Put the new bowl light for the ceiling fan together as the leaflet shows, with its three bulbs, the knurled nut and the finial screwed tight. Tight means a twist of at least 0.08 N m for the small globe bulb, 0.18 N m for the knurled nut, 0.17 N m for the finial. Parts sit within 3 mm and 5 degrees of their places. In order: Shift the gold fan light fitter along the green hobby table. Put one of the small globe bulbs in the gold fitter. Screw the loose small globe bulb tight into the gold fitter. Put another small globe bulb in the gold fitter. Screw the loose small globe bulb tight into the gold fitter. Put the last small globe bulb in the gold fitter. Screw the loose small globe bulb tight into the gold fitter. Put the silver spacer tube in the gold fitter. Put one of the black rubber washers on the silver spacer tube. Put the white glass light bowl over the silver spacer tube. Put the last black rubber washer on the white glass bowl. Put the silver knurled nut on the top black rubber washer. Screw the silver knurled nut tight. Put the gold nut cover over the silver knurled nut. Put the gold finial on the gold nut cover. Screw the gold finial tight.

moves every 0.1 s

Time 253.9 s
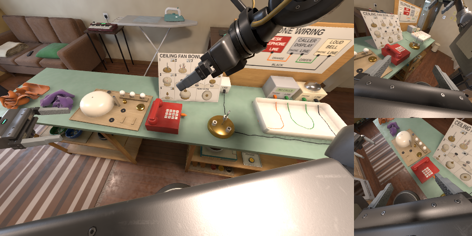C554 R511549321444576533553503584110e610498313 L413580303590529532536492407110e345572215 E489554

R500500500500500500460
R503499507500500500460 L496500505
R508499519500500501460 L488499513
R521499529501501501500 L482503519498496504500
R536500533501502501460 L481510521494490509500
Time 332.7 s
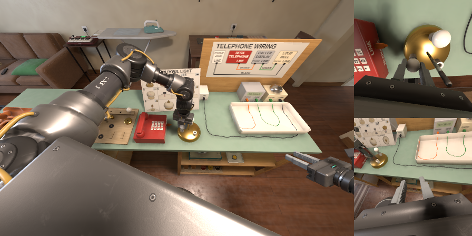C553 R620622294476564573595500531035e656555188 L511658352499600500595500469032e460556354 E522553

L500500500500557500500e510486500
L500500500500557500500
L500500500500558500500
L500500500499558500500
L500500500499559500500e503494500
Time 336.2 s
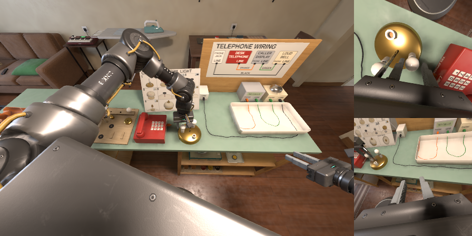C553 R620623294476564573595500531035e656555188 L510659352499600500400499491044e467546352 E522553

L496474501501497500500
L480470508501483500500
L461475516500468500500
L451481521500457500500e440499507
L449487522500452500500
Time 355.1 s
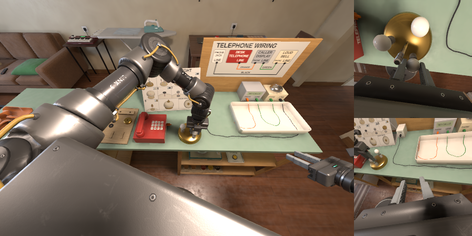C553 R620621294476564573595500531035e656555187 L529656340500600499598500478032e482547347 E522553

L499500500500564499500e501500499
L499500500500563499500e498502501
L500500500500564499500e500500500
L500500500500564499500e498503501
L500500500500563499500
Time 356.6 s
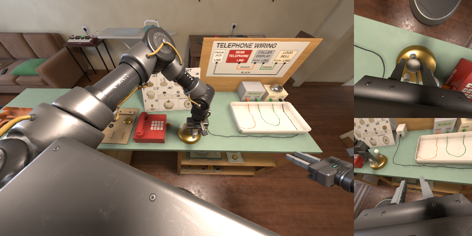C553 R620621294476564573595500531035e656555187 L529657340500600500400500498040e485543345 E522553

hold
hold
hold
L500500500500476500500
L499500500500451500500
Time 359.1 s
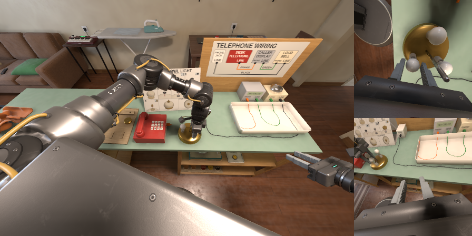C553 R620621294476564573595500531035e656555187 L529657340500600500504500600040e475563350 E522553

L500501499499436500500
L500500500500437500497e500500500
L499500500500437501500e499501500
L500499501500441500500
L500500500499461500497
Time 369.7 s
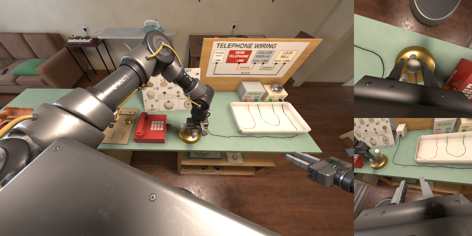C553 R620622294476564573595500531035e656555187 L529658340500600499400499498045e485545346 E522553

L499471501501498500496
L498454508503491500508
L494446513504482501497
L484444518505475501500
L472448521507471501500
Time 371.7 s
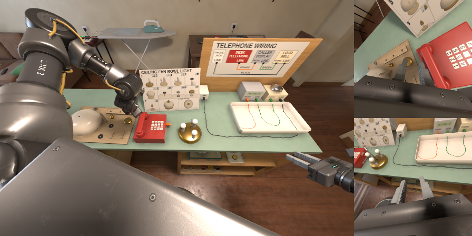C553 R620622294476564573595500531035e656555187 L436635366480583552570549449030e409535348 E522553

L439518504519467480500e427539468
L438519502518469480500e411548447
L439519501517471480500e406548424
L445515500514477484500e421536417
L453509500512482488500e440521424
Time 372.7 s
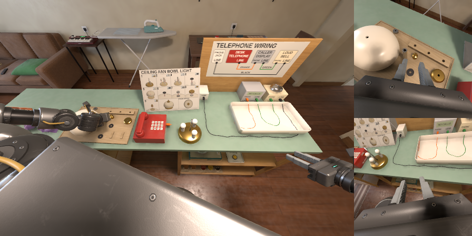C553 R620621294476564573595500531035e656555187 L384648366472567569594506533030e355557295 E522553

L479500498505497495500e495494490
L490500499e498496496
L500500501
hold
hold
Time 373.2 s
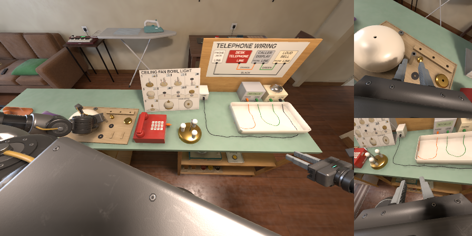C553 R620622294476564573595500531035e656555187 L379649365473565571594500535030e354555293 E522553

hold
hold
L498506507
L495513514
L493518519
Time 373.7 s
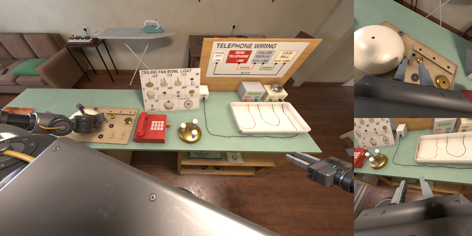C553 R620622294476564573595500531035e656555188 L378650367473565571594500535030e355557296 E522553

L492519520
L493516517
L495512512501499500496
L496508509
L497507508500500500500
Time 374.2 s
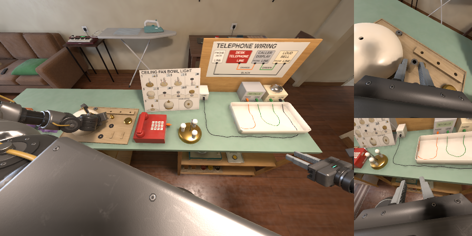C553 R620622294476564573595500531035e656555187 L375658375473565571593500536030e359560303 E522553

L498504505500500500496
L500502502500500500496
L500500500500500500496
L500499500500500500496
L500499500500500500496
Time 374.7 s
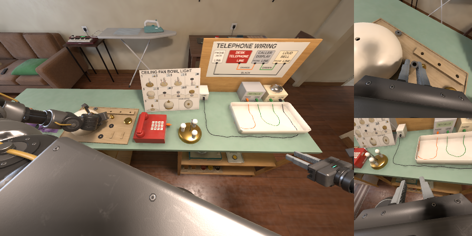C553 R620622294476564573595500531035e656555187 L375660377473565571593500536018e360561305 E522553

L500500500500500500496
L500500500500500500496
L500494500
L500482500500500500496
L506469498498503500500
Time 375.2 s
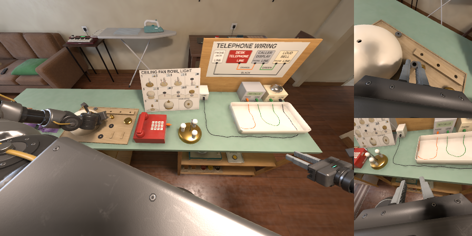C553 R620622294476564573595500531035e656555187 L375658377473565571593500536014e359559302 E522553

L516460496496506500500
L530458493493510501500
L544462491492513501500
L554470490491516501500
L560477489491518500500
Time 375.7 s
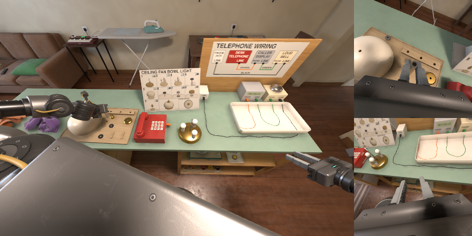C553 R620622294476564573595500531035e656555188 L391638373485572568598504518014e355554294 E522553

L563482488491521500500
L565486486491523500500
L565488486492524499500
L566489486493525498500
L567491486494526498500
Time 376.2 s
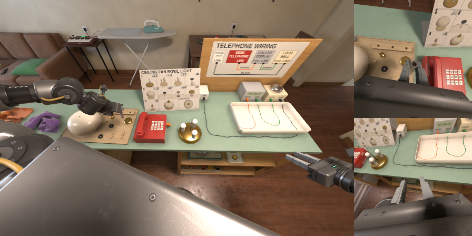C553 R620622294476564573595500531035e656555187 L423631366510581558597503478014e360555305 E522553

L567492486496527497500
L568492485497527496500
L567492485499527495500
L567493485501527495500e521503529
L566493485503526494500e522502528
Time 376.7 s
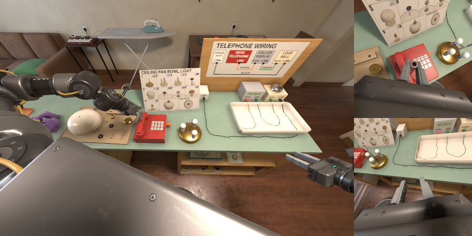C553 R620622294476564573595500531035e656555187 L457627359539581544577497436014e369556319 E522553

L566492485504524493500
L565492485505522493500
L566492485505521492500
L565492485506519492500
L562492486506516493500e537511528
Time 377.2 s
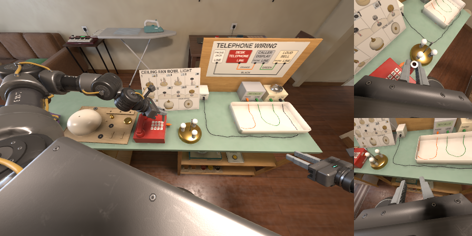C553 R620621294476564573595500531035e656555187 L486623352560573532550496413014e384561334 E522553

L557492487506513494500e539510526
R500500500 L546492490504510495500e534506520
L532494493503506497500
L519495496502503498500
L510497497501502499500
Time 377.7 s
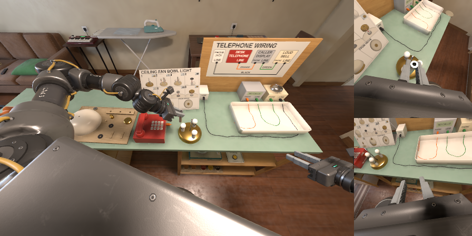C553 R620621294476564573595500531035e656555187 L510619347571566525533500406014e399563344 E522553

L504498499500501499500
hold
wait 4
L500500500
hold
hold
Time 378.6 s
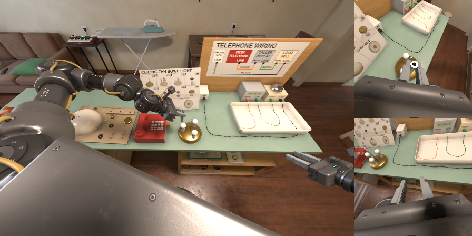C553 R620621294476564573595500531035e656555187 L511619347572565524532500405014e400564344 E522553

L511501504
L522501508
L530502510
L530502511
L525503509
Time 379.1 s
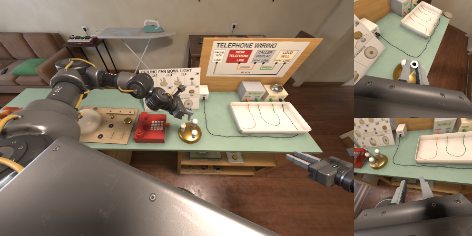C553 R620621294476564573595500531035e655555187 L523620351572565524532500405014e410565348 E522553

L517503506
L508504503
L502504501
L500504500
L500504500
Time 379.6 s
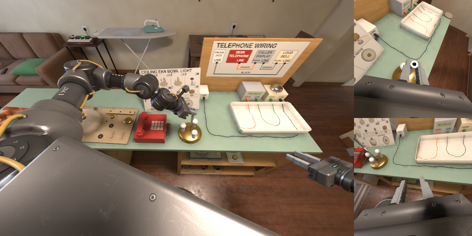C553 R620621294476564573595500531035e656555187 L526622352572565524532500405014e415567350 E522553

L500503500
L500503500
hold
hold
hold
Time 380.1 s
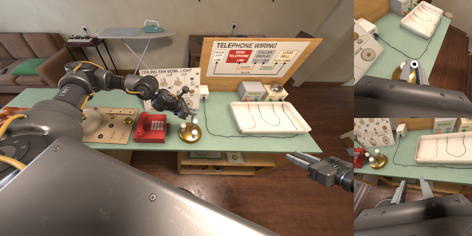C553 R620621294476564573595500531035e656555187 L526623352572565524532500405014e415568350 E522553

L500512499
L500525500
L500534500e499524494
L499535500e499524493
L499537500e499526492
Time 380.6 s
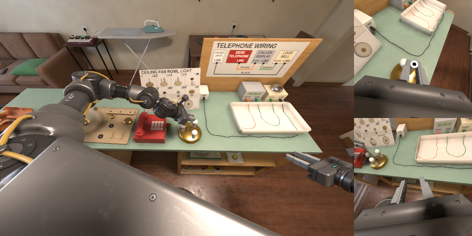C553 R620622294476564573595500531035e656555187 L526637352572565524532500405014e415576348 E522553

L500538500e500526492
L500536500e501524492
L500532500e501522492
L500525500e502516494
L500516500e501510496
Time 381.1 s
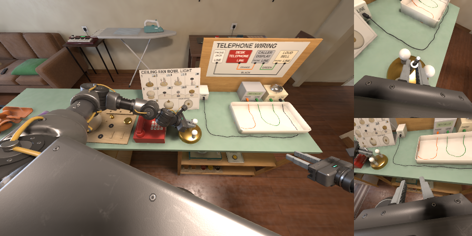C553 R620621294476564573595500531035e656555187 L526652352572565524532500405014e415588344 E522553

L500507500e501504499
hold
hold
hold
L500501500500500500515
hold
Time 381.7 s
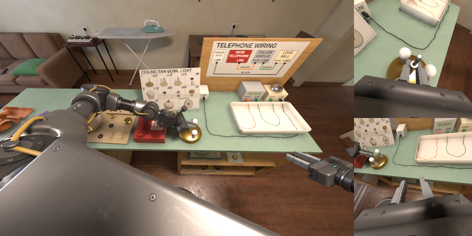C553 R620621294476564573595500531035e656555187 L526654352572565524532500405014e415588344 E522553

L500500500
hold
hold
hold
L491489497
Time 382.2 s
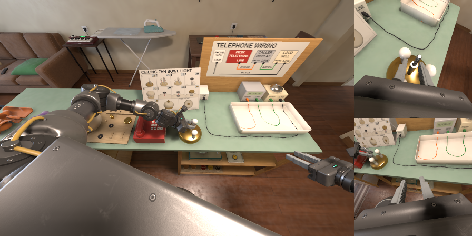C553 R620621294476564573595500531035e656555187 L526654352572565524532500405029e415588344 E522553

L479478494500499500515
L462473496499496502500
L449475500496493503500
L439481506494488505500
L434487510494484507500e457468485
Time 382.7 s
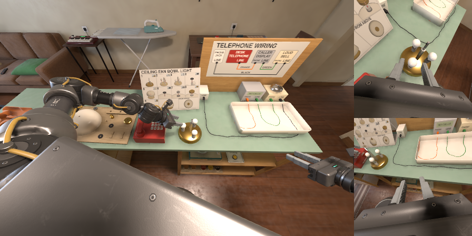C553 R620621294476564573595500531035e656555187 L506643352567569528541498409044e398577340 E522553

L433491512494481507500e461469483
L432493512493479507500
L429495512494476507500
L430495512495475507500
L428497512496473507500
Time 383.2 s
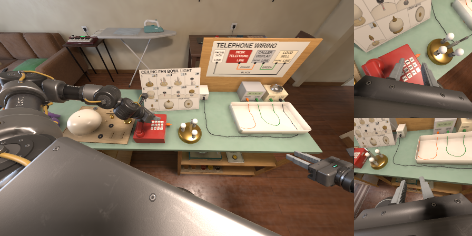C553 R620621294476564573595500531035e656555187 L469639358542579543575496434044e379565329 E522553

L429498512498472506500
L428500512500470505500
L428501511502471504500
L426503510503471504500
L428505509505472503500
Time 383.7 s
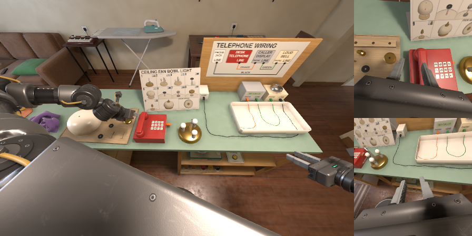C553 R620621294476564573595500531035e656555187 L436639363515581557596502473044e366559315 E522553

L428508508507472502500
L429512506508474501500
L433517503509477500500
L435523499510479500500
L443530495509483500500
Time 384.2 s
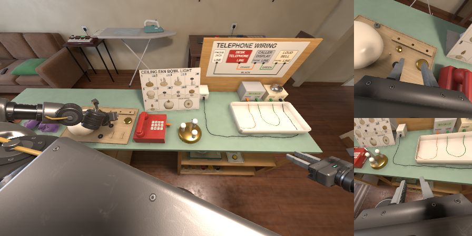C553 R620621294476564573595500531035e656555187 L402646365487572568599503516044e357557300 E522553

L453534492508486500500
L469533492507490500500
L484527492505494500500
L494517494503497500500e507512512
hold
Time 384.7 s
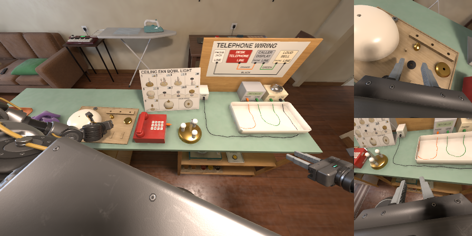C553 R620621294476564573595500531035e656555187 L388660361476566571595500532044e360563303 E522553

hold
hold
hold
L501500501
hold
L500505502
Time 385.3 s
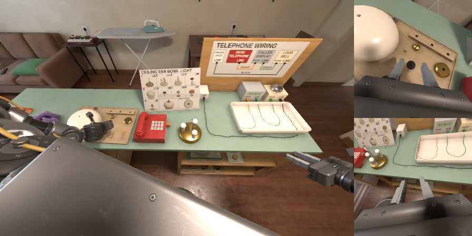C553 R620621294476564573595500531035e656555187 L388660361475566571595501532044e360564304 E522553

L498515507
L497523510
R500500500 L497525511
L497522509500500499497
R500500500 L498517506
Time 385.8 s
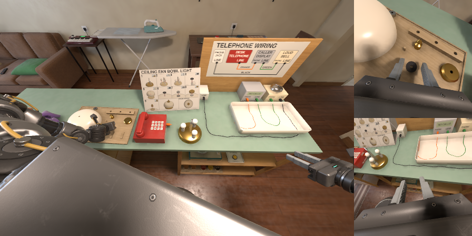C553 R620621294476564573595500531035e656555187 L387669365476565572595500532044e364570309 E522553

L498510503
L500504502500500500497
L499501501
L500500500500500500497
hold
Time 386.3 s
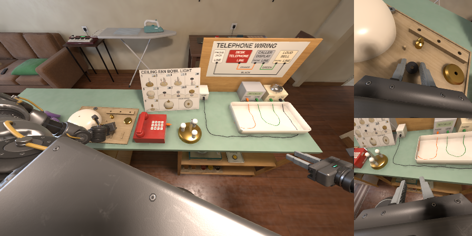C553 R620621294476564573595500531035e656555187 L386673367476565572595500532035e365571311 E522553

L500500500500500500497
hold
L500500500500500500497
hold
L500500500500500500497
L501500500500500500497
L501500500500500500497
